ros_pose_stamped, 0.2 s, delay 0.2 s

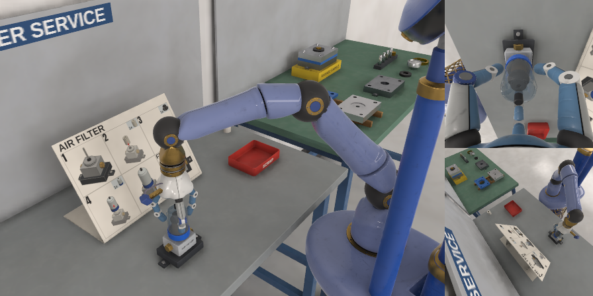R 345 466 995, 0 0 -100, 95 -30 0, 60, tips 0 -38 146, 33 19 147, -33 19 147. Base. Camera -380 850 1699, 69 -50 -52, -60 -80 -2
pose: {position: {x: 0.3445, y: 0.4664, z: 0.9952}, orientation: {x: -0.807, y: -0.590, z: 0.000, w: 0.000}}
gripper: {position: 0.0602}
thumb: {thumb_x: 0.0000, thumb_y: -0.0381, thumb_z: 0.1461}
index: {index_x: 0.0327, index_y: 0.0188, index_z: 0.1466}
middle: {middle_x: -0.0331, middle_y: 0.0194, middle_z: 0.1466}
base: {forward: 0.0000, left: 0.0000, turn_left: 0.000}

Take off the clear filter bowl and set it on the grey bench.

pose: {position: {x: 0.3446, y: 0.4670, z: 0.9958}, orientation: {x: -0.988, y: -0.158, z: 0.001, w: 0.000}}
thumb: {thumb_x: 0.0000, thumb_y: -0.0374, thumb_z: 0.1461}
index: {index_x: 0.0334, index_y: 0.0187, index_z: 0.1466}
middle: {middle_x: -0.0333, middle_y: 0.0194, middle_z: 0.1465}
base: {forward: 0.0000, left: 0.0001, turn_left: 0.000}
